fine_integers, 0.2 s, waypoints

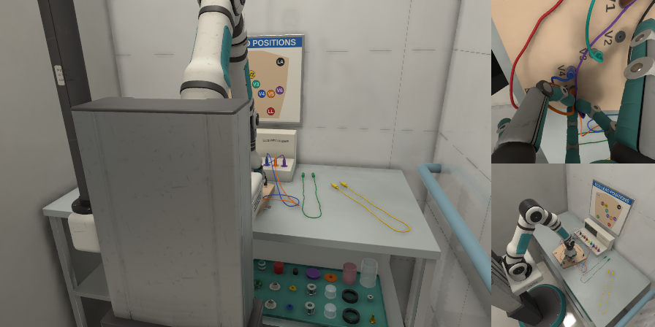R 470 4 67, 0 0 -100, 49 -87 0, 5, tips 0 -9 133, 113 -36 129, 8 8 134, -7 8 134, -113 -37 129. Base. Camera -580 -251 570, 91 23 -35, 23 -97 -3
46967,371,6691,30367,8007,-51,487,0,-899,13297,11305,-3642,12896,827,763,13416,-747,815,13393,-11276,-3675,12923,0,0,0

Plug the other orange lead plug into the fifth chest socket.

46933,381,6634,30366,8009,-61,0,0,501,12097,10715,-3440,13382,-273,-437,12216,253,-385,12193,-10676,-3475,13523,-2,-4,-1
